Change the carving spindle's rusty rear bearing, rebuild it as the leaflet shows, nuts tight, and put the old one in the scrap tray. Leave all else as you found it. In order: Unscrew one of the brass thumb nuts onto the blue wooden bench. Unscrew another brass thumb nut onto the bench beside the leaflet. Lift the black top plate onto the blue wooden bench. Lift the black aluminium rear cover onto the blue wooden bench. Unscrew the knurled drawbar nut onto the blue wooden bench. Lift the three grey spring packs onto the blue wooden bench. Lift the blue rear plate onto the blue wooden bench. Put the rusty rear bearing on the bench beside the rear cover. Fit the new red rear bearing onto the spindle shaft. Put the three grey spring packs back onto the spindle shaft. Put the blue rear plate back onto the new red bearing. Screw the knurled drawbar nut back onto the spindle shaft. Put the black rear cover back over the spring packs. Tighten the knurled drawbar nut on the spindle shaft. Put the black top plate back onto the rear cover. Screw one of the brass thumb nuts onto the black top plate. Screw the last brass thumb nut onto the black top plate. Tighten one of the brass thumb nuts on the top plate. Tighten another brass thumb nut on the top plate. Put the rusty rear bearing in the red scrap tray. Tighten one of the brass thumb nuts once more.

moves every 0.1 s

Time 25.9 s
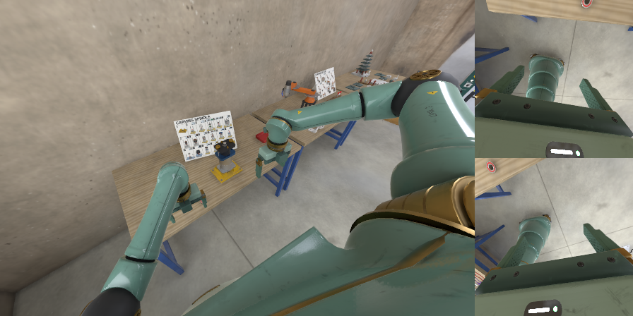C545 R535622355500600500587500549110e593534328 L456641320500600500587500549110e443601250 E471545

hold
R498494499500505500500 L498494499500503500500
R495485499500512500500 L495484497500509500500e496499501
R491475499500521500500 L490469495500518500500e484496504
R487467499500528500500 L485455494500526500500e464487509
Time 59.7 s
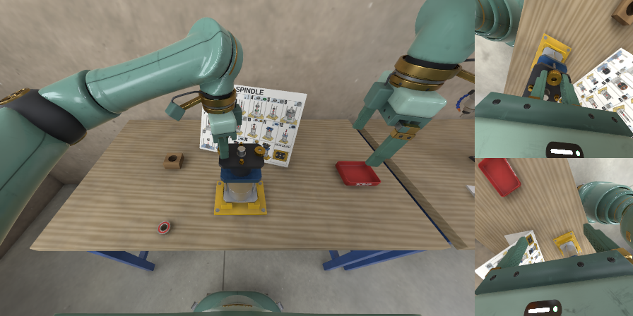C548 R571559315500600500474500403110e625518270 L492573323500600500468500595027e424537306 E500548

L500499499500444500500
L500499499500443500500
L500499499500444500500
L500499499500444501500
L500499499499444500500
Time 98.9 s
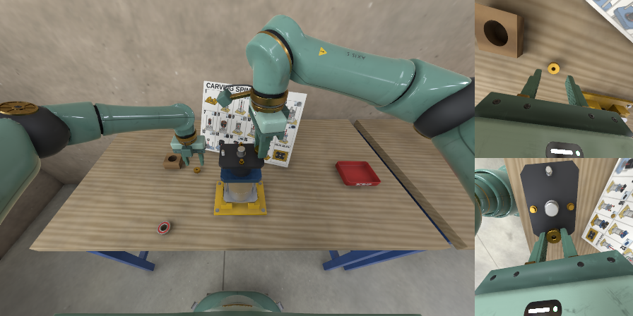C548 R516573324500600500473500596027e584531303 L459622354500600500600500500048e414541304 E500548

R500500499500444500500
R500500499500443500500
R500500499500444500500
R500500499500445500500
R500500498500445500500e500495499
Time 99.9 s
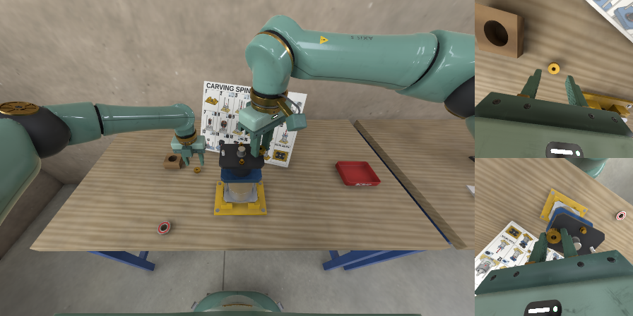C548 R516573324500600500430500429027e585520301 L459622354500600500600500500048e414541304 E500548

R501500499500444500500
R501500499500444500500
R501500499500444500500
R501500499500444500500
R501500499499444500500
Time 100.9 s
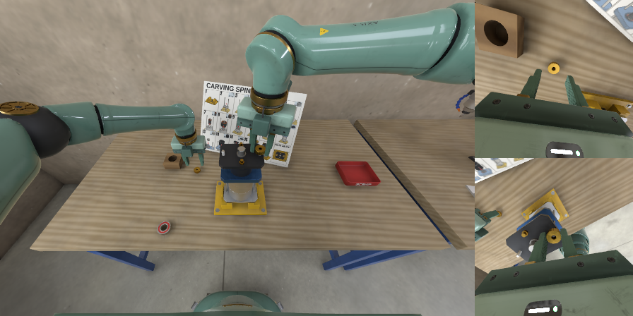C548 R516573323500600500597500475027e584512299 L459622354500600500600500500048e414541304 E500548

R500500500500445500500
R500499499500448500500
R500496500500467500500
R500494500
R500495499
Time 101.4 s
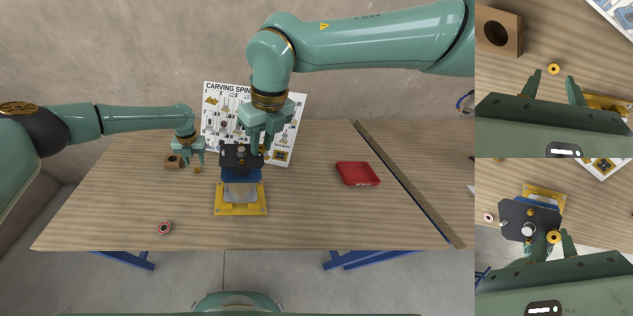C548 R517572324500600500590500544027e583509298 L459622354500600500600500500048e414541304 E500548

hold
R500499499
hold
R500497499 L500498499501501500540
R501490500 L501489499501506500540
R504482502 L502477499500511500540
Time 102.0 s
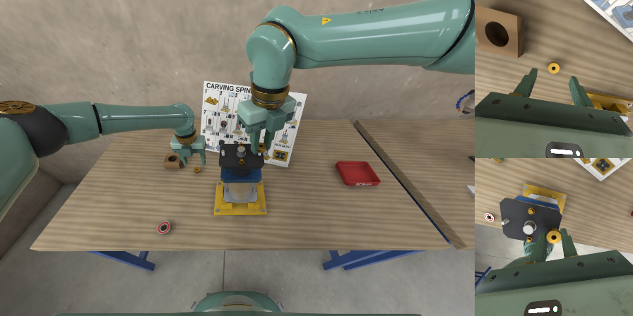C548 R517570323500600500590500544027e584508298 L459620354500600500600500497078e413540303 E500548

R514480509500502500500 L505463496499516500524
R527484517500504500500 L508452494500520500500
R537492524500506500500 L511446493500523500500e497471497
R541501527500507500500 L512446493499524500500e501471497
R540513526500508499500 L512446492499525500500
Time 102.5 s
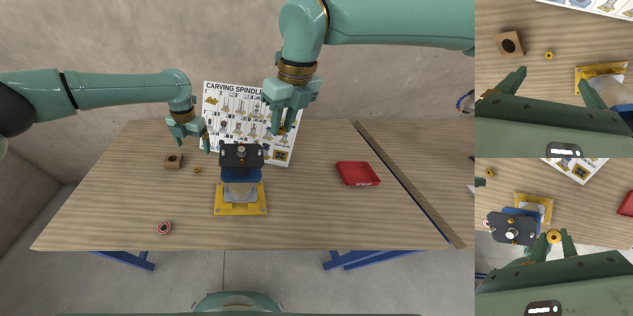C548 R532564333499600500593501536027e592506294 L463595351500600500592500460102e411527302 E500548

R535524523501509499500 L512446492500525500500
R527536517501508499500 L514447490500526500500
R519544511501507500500 L518449487499527500500
R512549506500507500500 L526457482499529500500
R508551503500507500500 L535467476499530500500
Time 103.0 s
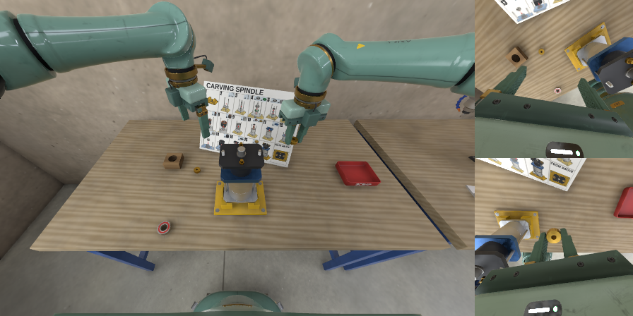C548 R545584342500600500597500522027e598518295 L472569345501600500561500421102e415515300 E500548

R506552502501507500500 L541482471500529501500
R506550502501507500500 L544494470500527500500
R506551503501507500500 L546500469499525500500
R505552503501507501500 L545502469499524500500
R504552502500507501500 L537503474500520500500
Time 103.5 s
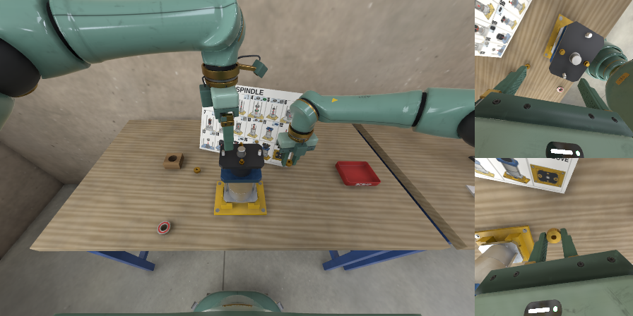C548 R549613343500600500600500509027e599534298 L496565329499600500515500401102e428513303 E500548

R503549501500506500500 L527502481500514499500
R501543500501506500500 L516501488500508499500
R499534500501505500500 L507500494500504499500
R499522499 L503500497500502500500
R499512499
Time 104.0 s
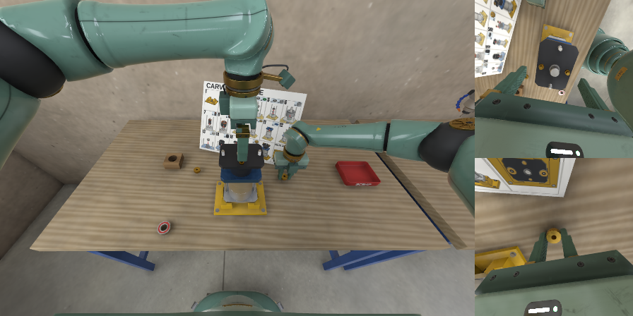C548 R550633344500600499600500500027e595546299 L504565323500600500500500400102e434514304 E500548

R499505499
hold
hold
R500500500500500500521 L500509499
R500498500 L500519499
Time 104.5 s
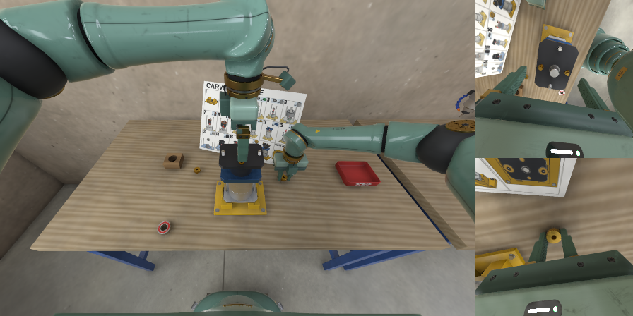C547 R549635344500600500600500500032e595547299 L504567323500600500500500400102e434515304 E500548

L499524499
R499496499 L499522499
R499489499 L500515499
R500481499 L500508499500500500460
R500474499 L500503499500500500460
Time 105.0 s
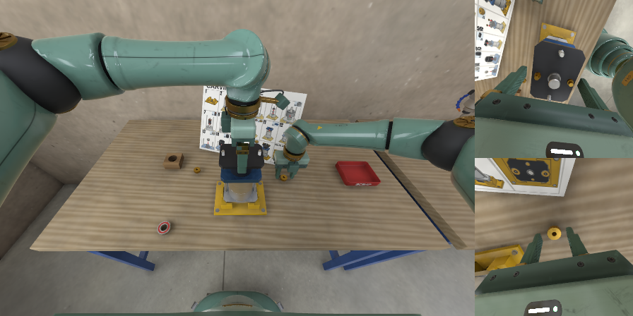C548 R549630343500600500600500500048e596544299 L504577323500600500500500400087e434521306 E500548

R500472499 L500501499500500500460
R500482500 L500500499500500500490
R500493500 L500500499500500500490
L500500499500500500490
hold
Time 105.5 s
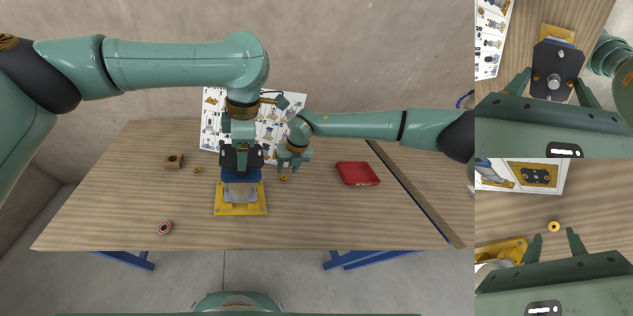C548 R549623343500600500600500500048e598540298 L504577323500600500500500400084e433521306 E500548

hold
hold
R500490499500505500536 L500491499
R499479499500510500500 L499480499
R497465498500515500500 L496470500
R495454497500520500500 L490467500
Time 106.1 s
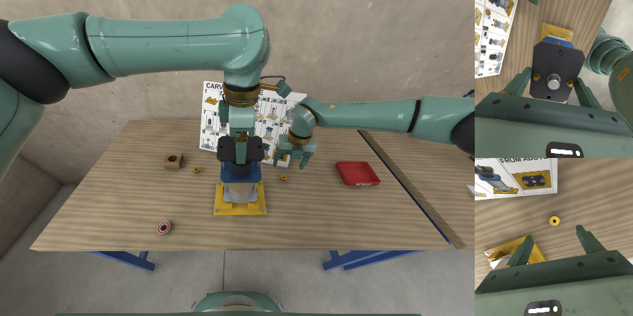C548 R548611343500600500598500482084e599535297 L503568323500600500500500400084e433516305 E500548

R494449496500522500500 L474475500
R492448495500523500500 L458486500
R492448496499523500500 L449495500
R492447496499524500500 L446498501
R491449495499524500500 L446499501
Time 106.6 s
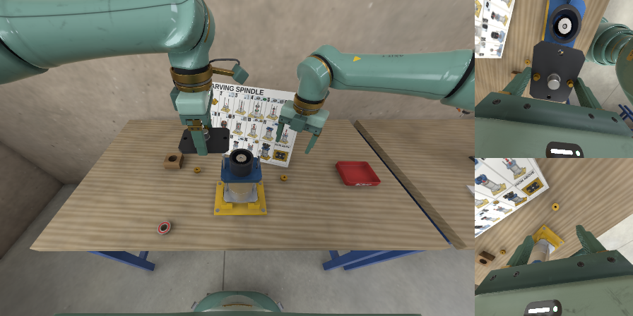C548 R545583341500600500581500442084e600521295 L479563324500600500500500400084e414513299 E500548

R488450493500525500500 L446500500
R478456489500527499500 L446506500
R469464485499529499500 L449513500
R460477482499529500500 L452522501
R455489479500527500500 L457530500
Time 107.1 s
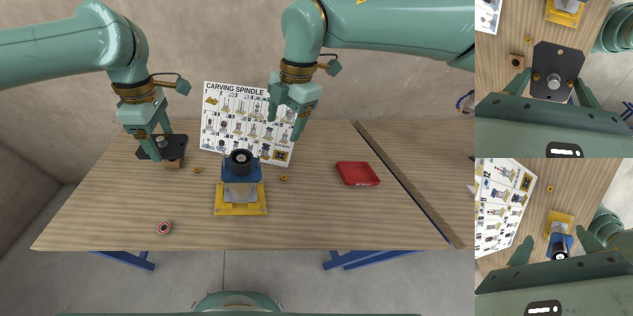C548 R529565334500600500541500409084e591511296 L452571324500600500500500400084e391521289 E500548

R453498478500525500500e472503512 L464537500
R453502478500524500500e469507513 L469542500
R456509479500523501500 L472545499
R461515481500520501500 L473545499
R475520487500512500500 L474544500
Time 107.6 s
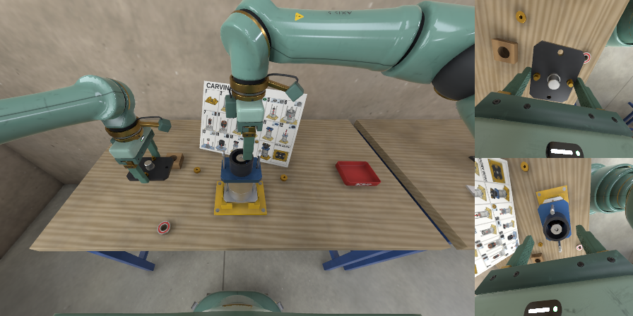C548 R506569324500600500502500400084e575514302 L436595325500600500500500400084e380536280 E500548

R490522494500504500500 L474544500
R498517498500501501500 L474545500
R500508500 L475544500
R501502500 L479546499
L484547499
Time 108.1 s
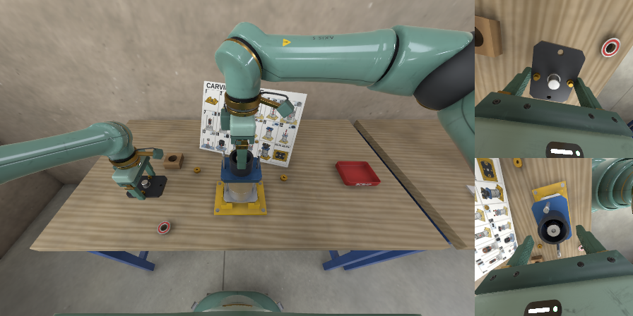C548 R504575324500600500500500400084e574518304 L423620325500600499500499400084e376548273 E500548

L491542500
L498535500
L501523499
L501512499
L501504500
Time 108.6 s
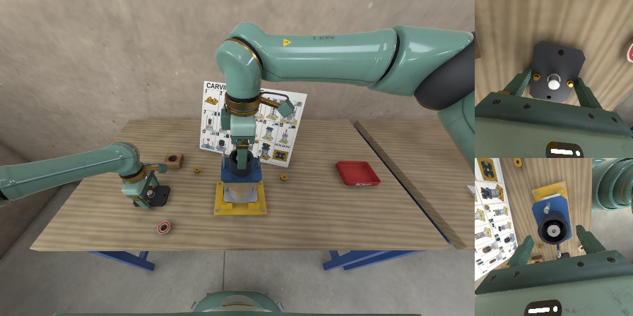C548 R504575324500600500500500400084e574518304 L421634325500600500500500400084e377555273 E500548

hold
hold
hold
hold
R500507500 L500501500500500500522
R500514500 L500500500
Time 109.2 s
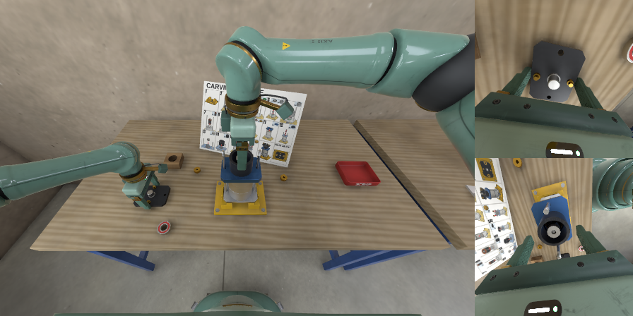C547 R504577324500600500500500400084e574519304 L421634325500600500500500400101e377555273 E500548

R500518500
R500516500 L501497500
R500511500 L501489499
R500506500500500500460 L500479499
R500502499500500500460 L500473500
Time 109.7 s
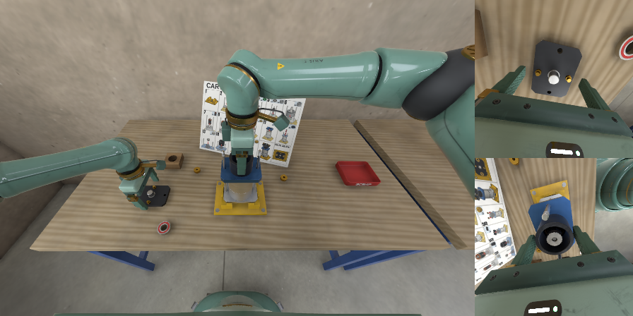C548 R504584324500600500500500400065e573523305 L421628325500600500500500400106e376553272 E500548

R500500499500500500460 L500471500
R500500499500500500490 L500481500
R500500499500500500490
R500500500500500500490
hold
hold
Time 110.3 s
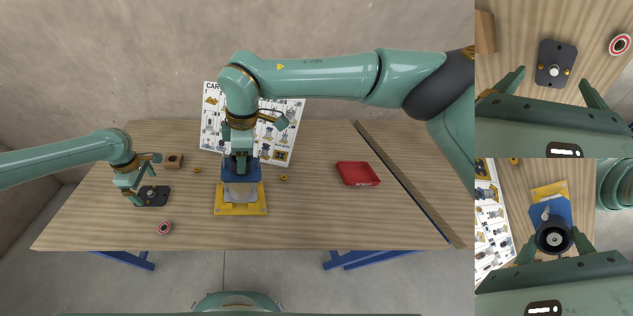C547 R504584324500600500500500400065e573523305 L421622325500600500500500400106e375550272 E500548

hold
R500490499 L502489499500500500460
R500478499 L505477499500501500460
R500467499 L513464499500503500460
R501462499 L521455499500504500471
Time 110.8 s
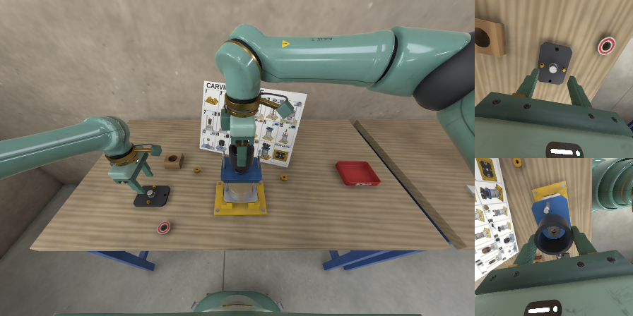C548 R504574324500600500500500400065e573518304 L425611325500600500497500400042e375547273 E500548

R502460499 L526451500500503500500
R505462498500499500500 L529451499500503500500
R518470493500495500500 L530452499499504500500
R534480488500490500500 L530452499499504500500e516470519
R547490484500487500500 L531451499500504500500e518468518
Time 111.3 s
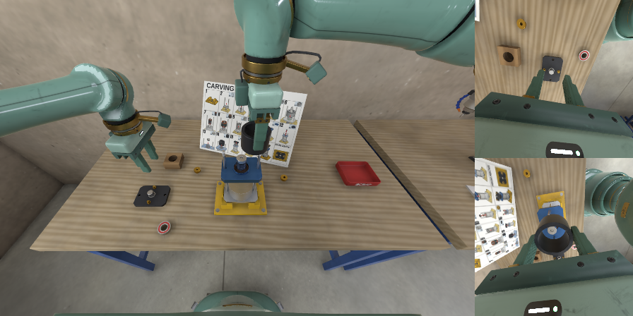C548 R514558320500600500510500401065e581508299 L440585325500600500490500400037e381535281 E500548

R553497482500485500500 L532451499500504500500
R554504481500483499500 L535456499499504500500
R552510482499483499500 L539462499499504500500
R545523485499482499500 L546471499500504499500
R535537488500481499500 L551480498500504499500
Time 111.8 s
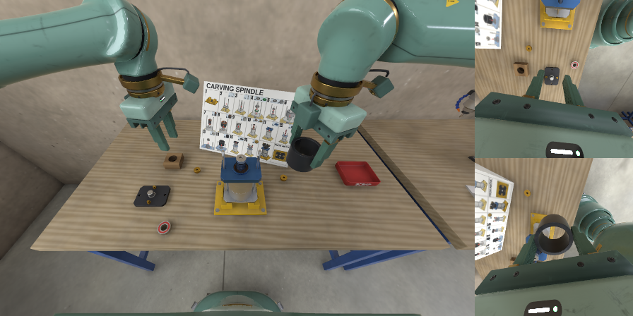C547 R540566311500600500541501409065e606511288 L462565324500600500483500402037e395520291 E500548

R522548492500481500500 L554490498500504500500
R512553496499483500500 L555497499500504500500
R506555498500484500500 L556501499500504499500
R504555499500485500500 L556503498500504499500
R503555498500485500500 L554507498501504499500
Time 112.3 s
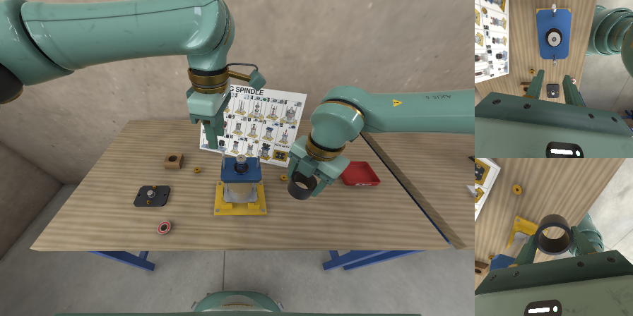C548 R546595310500600499567499426065e613526287 L492564323499600499475499403037e420515302 E500548

R503556498501485500500 L550512498501504499500
R503555499501485500500 L533520499
R502554499500486500500 L515525500
R500548499500487501500 L504520500
R499539499501489501500 L500510500
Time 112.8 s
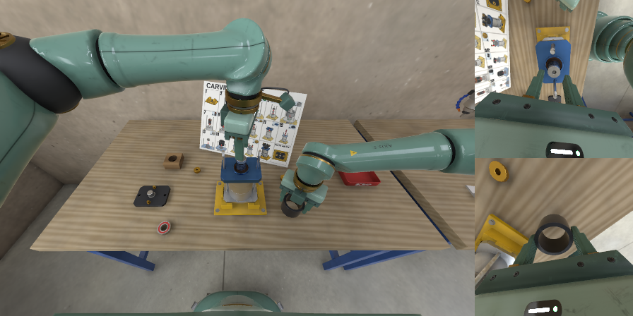C548 R547624309500600500584500446065e611540289 L504574323500600500473500404037e434520306 E500548

R500526500501493500500 L500503499
R500514500
R500506500
L499500500
hold
hold
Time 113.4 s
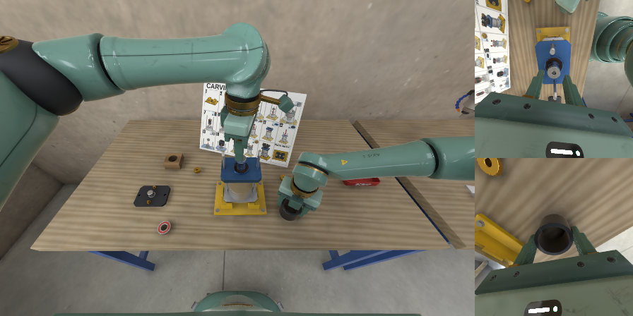C547 R547630309500600500587500450065e609544290 L504575323500600500473500404037e433521306 E500548

R500501499500500501525 L499506499
R500500499 L499513499
L499515500
R500497500 L499514500
R500489500 L500510499
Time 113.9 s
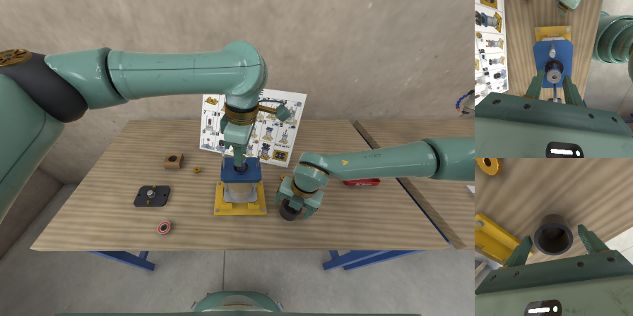C548 R547629309500600500587500450090e610544290 L504581323500600500473500404037e433525307 E500548

R500480500 L500505499500500500462
R500473499 L500502499
R500471499 L500500500500497500500
R500481500 L500500500500479500500
R500493500 L500500500500459500500e500488498
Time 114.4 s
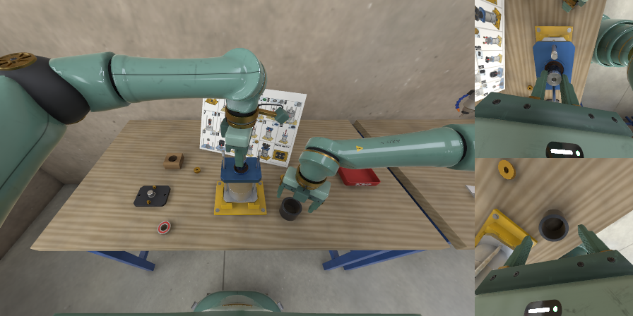C547 R547618309499600500587501450090e612538289 L504582323500600500485500401026e433525307 E500548

L500500499500450500500
L500500499500450501500
L500500500500449501500
L500500500500449500500
L499500500500449500500
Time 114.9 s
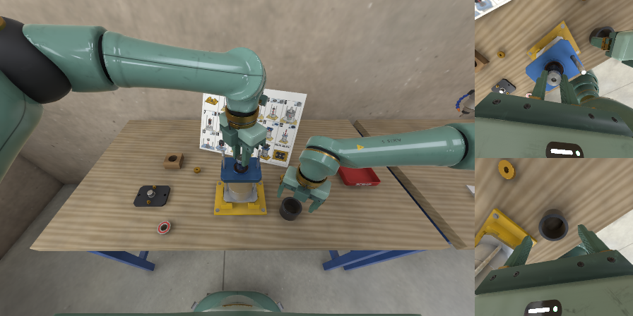C547 R547617309500600500587500450090e612538289 L504582323500600500572500430025e434515305 E500548

L500500500500449500500
L500500500500448501500
L500500500500449501500
L499500500500449500500
L499500500500450500500
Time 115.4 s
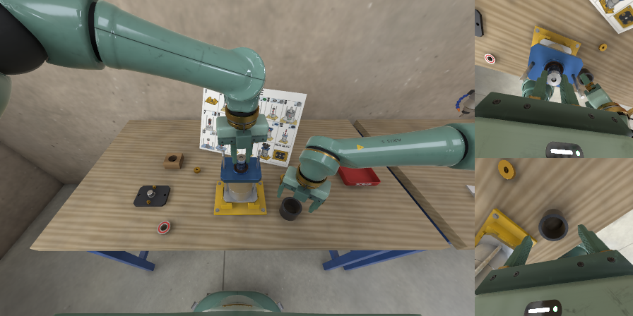C547 R547617309500600500587500450090e612538289 L504582323500600500598500519025e438504301 E500548

L499500500500449501500e508488494
L500500500500453501500
L499499500500471500500
L499500500500489500500
hold
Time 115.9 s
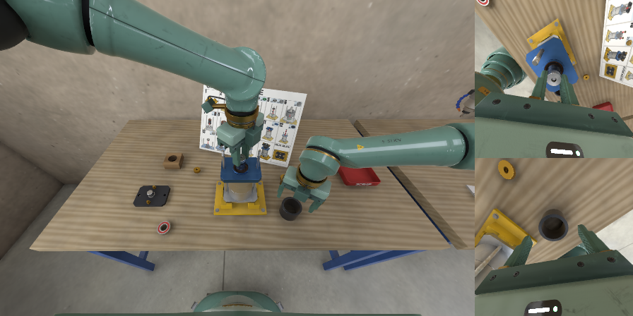C547 R547617309500600500587500450090e612537289 L504582323501600500567499574025e441499298 E500548

hold
hold
hold
R499500500
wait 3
L499500499500501501512
L499500499500505500500
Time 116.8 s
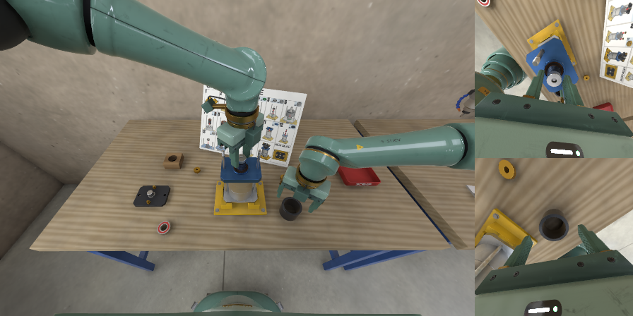C548 R547617309500600500587500450090e612538289 L503582323500600500568500573037e441499298 E500548

L500499499500523500500
L500499500500544500500
R500500500 L500499500500554500500
L500500500500555500500
L500500499500556500500
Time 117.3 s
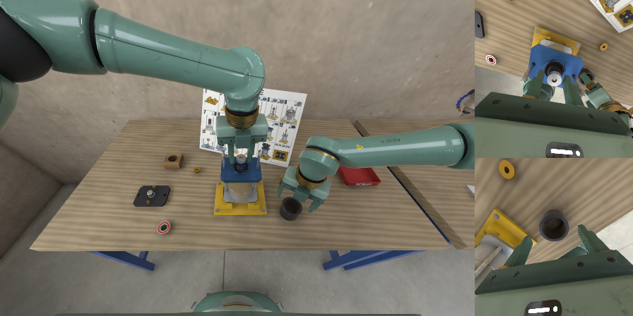C548 R547617309500600500587500450090e612538289 L504581323500600500600500497037e437507302 E500548

L500500499500556500500
L500500500500555500500
L500500500500555500500
L500500499500556500500
L500500499500556500500
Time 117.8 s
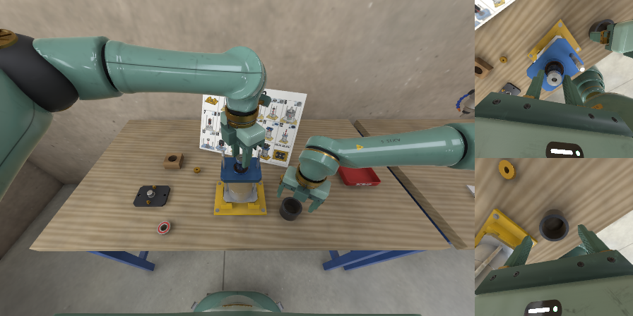C548 R547617309500600500587500450090e612538289 L504581323500600500547500412037e433520306 E500548

L500500499500555500500
L500500500500555500500
L500500500500555500500
L500500499500555500500
L500500499500556500500
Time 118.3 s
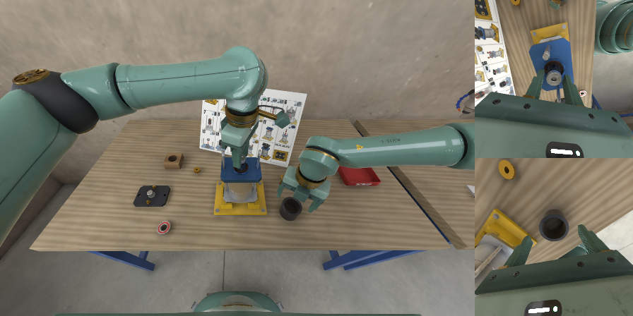C548 R547617309500600500587500450090e612538289 L504582323500600499448499414037e433531307 E500548

L500500499501556499500
L500500500501556499500
L500500500500555500500e504523500
L500500499500556500500
L500500499500555500500
